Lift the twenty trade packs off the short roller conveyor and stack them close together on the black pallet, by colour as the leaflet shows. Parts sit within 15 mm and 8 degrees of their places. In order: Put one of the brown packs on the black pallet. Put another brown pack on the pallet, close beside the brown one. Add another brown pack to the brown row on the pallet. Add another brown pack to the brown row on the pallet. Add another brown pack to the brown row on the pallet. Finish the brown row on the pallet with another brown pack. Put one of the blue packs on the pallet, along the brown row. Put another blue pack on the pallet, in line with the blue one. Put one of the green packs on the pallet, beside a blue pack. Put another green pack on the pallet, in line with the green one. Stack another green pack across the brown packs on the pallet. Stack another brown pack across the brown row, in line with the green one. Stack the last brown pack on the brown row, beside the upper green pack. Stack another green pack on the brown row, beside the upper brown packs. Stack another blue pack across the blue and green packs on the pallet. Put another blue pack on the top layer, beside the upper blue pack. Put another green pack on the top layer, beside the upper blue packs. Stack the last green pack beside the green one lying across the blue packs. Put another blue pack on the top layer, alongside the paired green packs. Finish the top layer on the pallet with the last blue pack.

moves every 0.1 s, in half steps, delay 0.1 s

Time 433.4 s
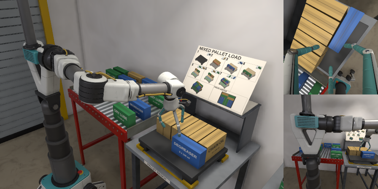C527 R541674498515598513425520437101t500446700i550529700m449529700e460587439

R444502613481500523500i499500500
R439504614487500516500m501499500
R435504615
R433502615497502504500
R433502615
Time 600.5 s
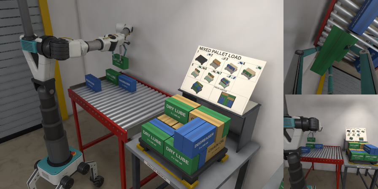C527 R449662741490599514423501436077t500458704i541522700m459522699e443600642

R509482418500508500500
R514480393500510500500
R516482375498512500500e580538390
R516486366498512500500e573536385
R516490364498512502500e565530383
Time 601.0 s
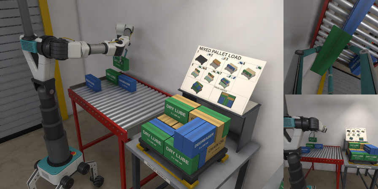C527 R452659721492599515419502441077t500458704i541522700m459522699e460607620

R519490363498512502500
R519492363496514501500
R519492363496514501500
R518494365496514501500
R520492365498514502500
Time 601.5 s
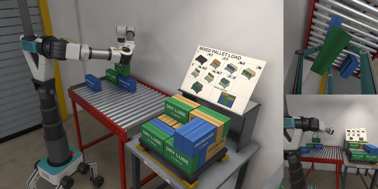C527 R457659691494599514413501450077t500458704i541522700m459522699e472610593

R522492366496514499500
R523492364496514499500
R522492366496514499500
R522494366498514502500
R524492366498516502500
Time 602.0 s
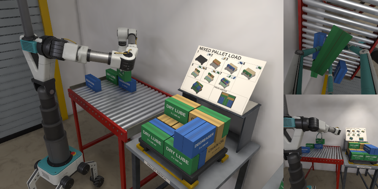C527 R463658662496599513408501460077t500458704i541522700m459522699e475607563

R524492364498516502500
R524492366498516500500
R524494366496516499500
R526494366496516499500
R528492367496516499500
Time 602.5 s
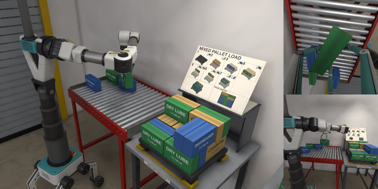C527 R469658632497599513404501471077t500458704i541522700m459522699e469596532

R528492367498516500500
R528492367498518500500
R530492367498518500500e414410392
R532492368498518500500
R534492368498520500500
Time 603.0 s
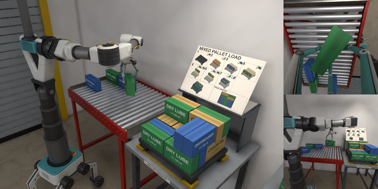C527 R477658603499599512401501484077t500458704i541522700m459522699e453576506

R534492368498520500500
R536492369498520498500
R536492369498520498500e416462443
R538492369498522498500
R539492371498522498500
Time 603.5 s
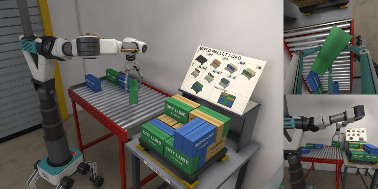C527 R485657574501599511400501499077t500458704i541522700m459522699e433564492

R543494372498524498500
R545494373498524498500
R547494373498524498500e458502477
R549492375498526498500
R553492376498528498500
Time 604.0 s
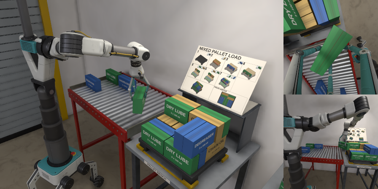C527 R496657545504599510402502517077t500458704i541522700m459522699e421562486

R558492379498528498500
R562494382499530496500
R565496385499532496500e515524499
R572496389499534496500
R578496394501536496500
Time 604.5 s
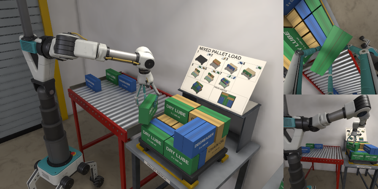C527 R510656518507599509408503539077t500458704i541522700m459522699e421564485

R586498402501538496500
R590498411501540496500
R595498426501542496500
R596498441499542494500
R584498460499536494500
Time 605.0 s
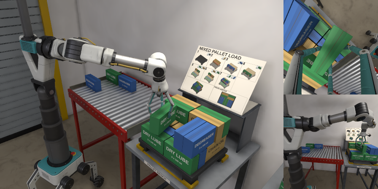C527 R530657498511599508424503565077t500458704i541522700m459522699e433570491

R564496477499528494500
R535496489499518496500
hold
R500494502
hold
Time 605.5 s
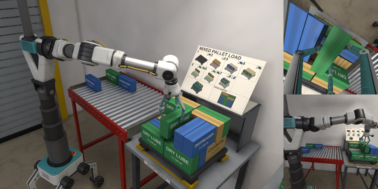C527 R542658493515599506435505576077t500458704i541522700m459522699e440572495

hold
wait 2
R497494504
R497494505
hold
R497494505
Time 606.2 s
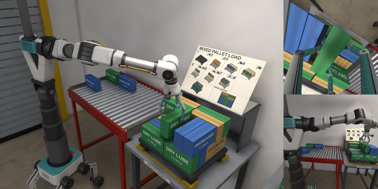C527 R542657493515599506435505576077t500458704i541522700m459522699e440572495

R497494504502500500500
hold
hold
R503500507
R508506510500500502500
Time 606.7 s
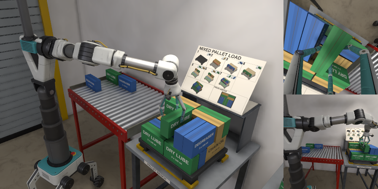C527 R542658493515599507435504576077t500458704i541522700m459522699e440573495

R510516512
R508524510
R503528507500500502500
R499528504e525538516
R497522504
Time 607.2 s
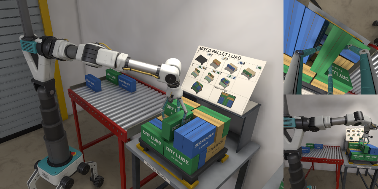C527 R544664495513599507435503576077t500458704i541522700m459522699e444577498

R495516503
hold
R495500503
hold
hold
hold
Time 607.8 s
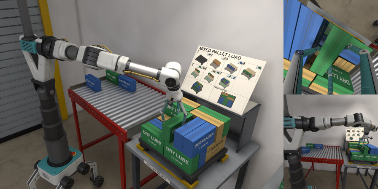C527 R544666495513599507435503576077t500458704i541522700m459522699e444578498

Rt500499500i517510500m483510500
Rt500499500
Rt500499500i517509499m483509499
R495498503t500501500i516510498m484510498
Ri510506499m490506499
Ri507504500m494504500
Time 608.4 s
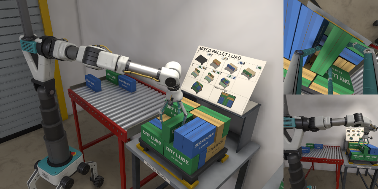C527 R544666495513599507435503576113t500457704i564535700m436535698e445578498

Ri504502501m497502501
Rm497502501
Ri504502501m496502501
Ri505503500m496502501
Ri505503500m495502500
Ri504502500m495503500
Rm497502500
hold
R495492505491500494500
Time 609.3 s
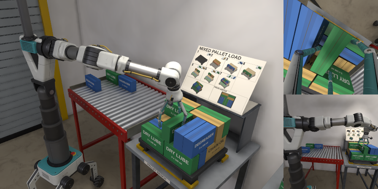C527 R544666495513599507435503576132t500457704i576542700m424542700e445578498

R494484507481502486500
R492478509472504480500
R492478509466506477500
R494486511465504474500
R496494511463504474500
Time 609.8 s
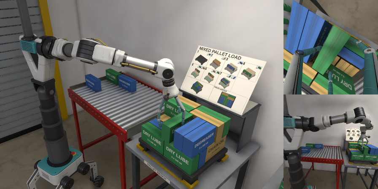C527 R544663495527595486440528575131t500458704i576542700m424542700e438567495

R494498511463504474500
R494500511463504474500e517462528
R496502511464504476500e524472532
R498502508466504477500e530486533
R509502496477504483500i500501500
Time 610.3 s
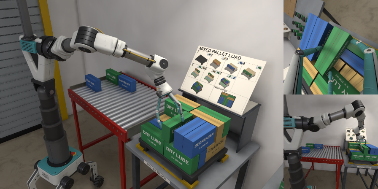C527 R545663494543581460450558564131t500458704i576542700m424542700e439557500

R518500483486502491500m500501500
R522498474495502497500i499501499
R520498472i498500499m500501500
R512498480i497499499
R504496493m502500500
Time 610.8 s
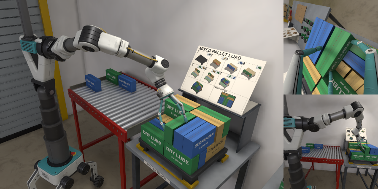C527 R549663490545577455453564561132t500458704i575545699m423544699e442558502

R492494507i498497501m502499501
R487492514i500496502m503497501
R487492514i501497502m501498501
Ri501501501
Ri501502499m499501499
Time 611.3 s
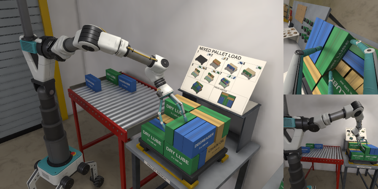C527 R548662491546577455453564561129t500458704i575541701m426542700e441557502

Ri500502499
hold
R496494501t500484496i498500500m502499500
R492480507i494497500m507496500
R487464514i490494500m511494500
R481442525504498503500i490494500m511494500
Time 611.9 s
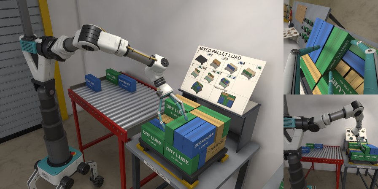C527 R548661492546577455453564561134t500444700i571541700m430541699e440556502

R474432537509498508500i490494500m511494500
R469436553517496516500i490494500m511494500
R464452566524494521500i490494500m511494500
R462470576529494527500i490494500m505497500
R460484582533492529500i496498500m505497500
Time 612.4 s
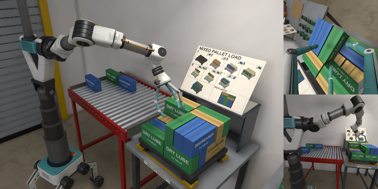C527 R541649502539585464446552566109t500442700i555532700m447531699e435551499

R460494584534492532500i496498500
R460498584536490532500t500505500i496498500m507496500e517546489
R460500586537490530500t500500499i498499500m501499500e520550490
R459502587535490530500t500499500
R454504594530488525500
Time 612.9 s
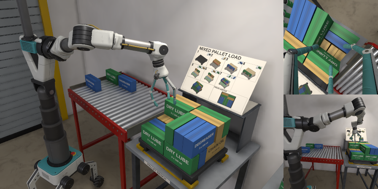C527 R532649522519598490433520571099t500444699i549528700m452528699e436558497

R450506604524484521500
R444508613516480513500
R440508620509476508500
R437508624502474502500e522514513
R437510626500474500500e525516516
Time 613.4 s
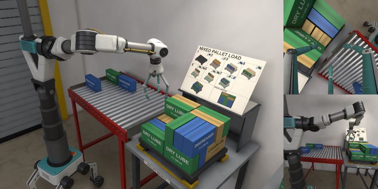C527 R520652547507600505422502562102t500442700i549528700m451528699e439561498

R437512624498474500500e531520519
R437514624498474500500
R437514624498472500500
R437516626500472498500
R437516624500472498500
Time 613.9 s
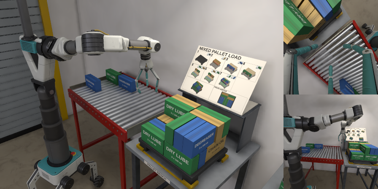C527 R506655574507600505411504545102t500442700i549528700m451528699e447565503

R437516624500474498500
R437516624498474500500
R439518624498474500500
R439518624498474500500
R438516622498474498500
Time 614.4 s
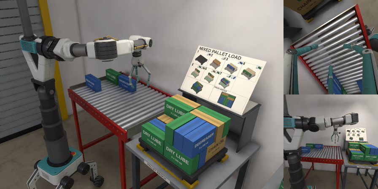C527 R493659601507600505404505526102t500442700i549528700m451528699e460580516

R435516623500472498500
R437516624498472498500e550608602
R437516624498472498500e542602613
R437514624498474498500
R436516621498474498500
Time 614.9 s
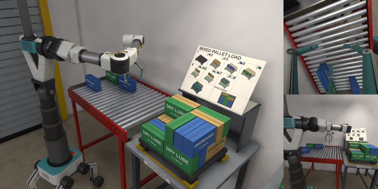C527 R480663629507600506400506505102t500442700i549528700m451528699e471604540

R436516621498474498500
R438516622498474498500
R437516624498474498500
R438516622498474498500
R436516621500472498500
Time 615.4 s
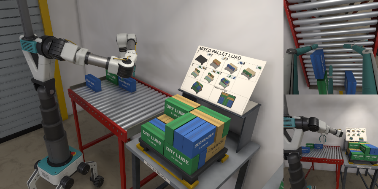C527 R467668656506600505401507486102t500442700i549528700m451528699e473618570

R436516621500472498500e485512619
R436516621500472498500e484496617
R437514624498474498500
R438516622498474498500
R438516622500474498500
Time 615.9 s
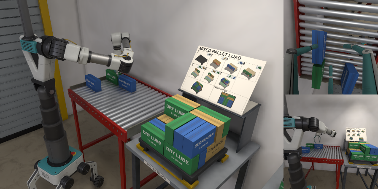C527 R454672683506600505407508465102t500442700i549528700m451528699e468619598

R438516622500474498500
R438516622500474498500
R436516621500472498500
R438516618501474496500
R442514610501476496500
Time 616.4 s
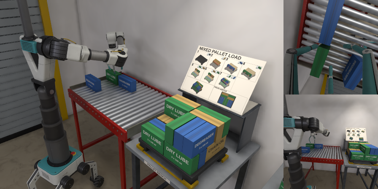C527 R440676710506600504416507447102t500442700i549528700m451528699e455618624

R452512592500480498500
R460508571502484498500
R477504540502490498500
hold
hold
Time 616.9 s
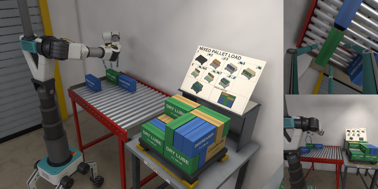C527 R432679727507600505423508437102t500442700i549528700m451528699e445616636

hold
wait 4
R496498497
hold
hold
hold
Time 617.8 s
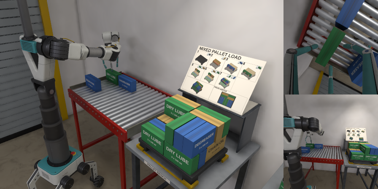C527 R432679727507600506423509437102t500442700i549528700m451528699e445616636

R498518498
R499540496
R499562496
R498566498
R500558500
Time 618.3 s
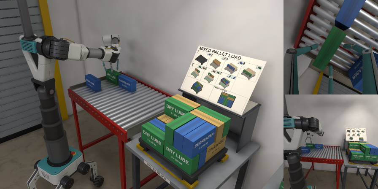C527 R432688726507600505423509437102t500442700i549528700m451528699e444620635

R502544502
R502526502
hold
hold
hold
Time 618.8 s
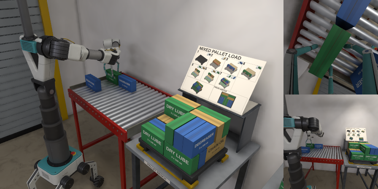C527 R433694727507600506423509437102t500442700i549528700m451528699e443622635

Rt500513500i491495500m509495500
Rt500516500
Rt500512502
Rt500509502
Rt500508502
Rt500510501
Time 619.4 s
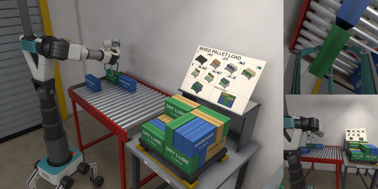C527 R433694727507600506423509437079t500457702i541524700m459524699e443622635

Rt500510501
Ri500498499m500498500
Ri500497500m500496501
Ri500495499m500494501
Ri499493500m501493501
Ri499492499m501492500
hold
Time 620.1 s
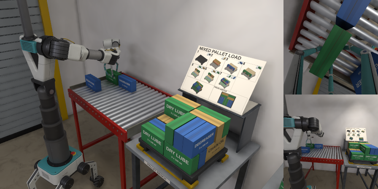C527 R433694727507600506423509437077t500459704i541523699m459524700e444622634

R498494500
R498464500
R498428500
R498388500
R496364499
R496360499
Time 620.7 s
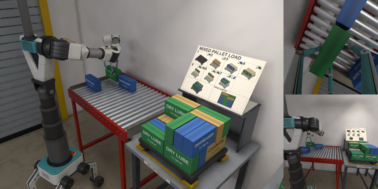C527 R433679727507600506423509437077t500459704i541523699m459523700e446615635

R496372499
R496414499
R496454499
hold
hold
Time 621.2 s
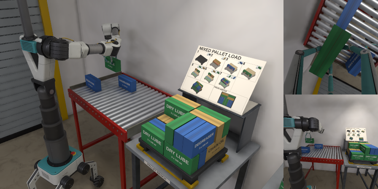C527 R433662727507600506423509437077t500459704i541523699m459523700e447607637

hold
R503490478500502500500
R509486455500504500500e527514467
R519480420500508500500e551510441
R526480395500510500500e570492419
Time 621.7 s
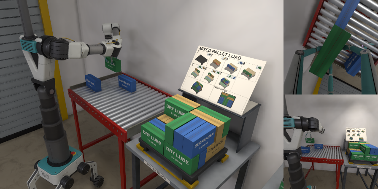C527 R435661721507600506422509438077t500459704i541523699m459523700e451608632

R532484378498512500500e581478398
R533488370498514502500e576482389
R534492366498516502500e572476382
R534492366498516502500e562482378
R536492367498516502500
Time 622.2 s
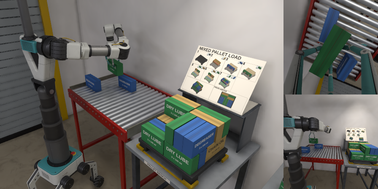C527 R443659693507600505416509447077t500459704i541523699m459523700e468604607

R536492367498514502500
R536494367498516502500
R536494367498516502500
R536494369498516502500
R536494369498516502500
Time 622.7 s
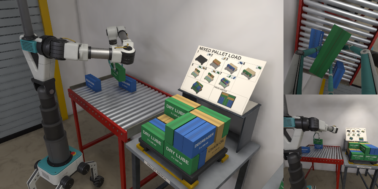C527 R452658664507600504410508457077t500459704i541523699m459523700e475603579

R538494369498516502500
R538492369498518500500
R538492369498518500500
R540492369498518500500
R540494369498518502500
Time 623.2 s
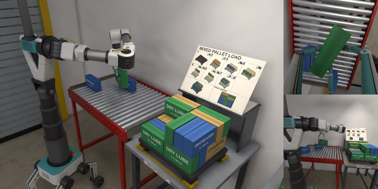C527 R461658635507600503405507469077t500459704i541523699m459523700e474598547

R542494370498518502500
R542492370500518500500
R542492370500520500500
R544492370498520500500
R544494370498520502500
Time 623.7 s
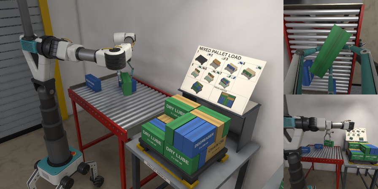C527 R471658606506600501402506483077t500459704i541523699m459523700e461586517

R545492373498522500500e412444394
R546492371498522500500e411450408
R547492373498522500500e413456418
R549494371498522500500e415460429
R551494374500524498500e419466440
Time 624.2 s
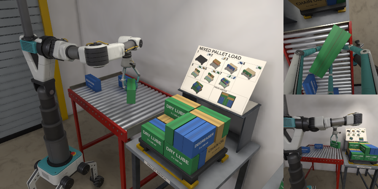C527 R482657577506600499400506500077t500459704i541523699m459523700e443575497

R551492374500526498500e427476450
R553492374498526498500
R555492375498526498500
R557494377498528498500
R560494378498530498500e469496483
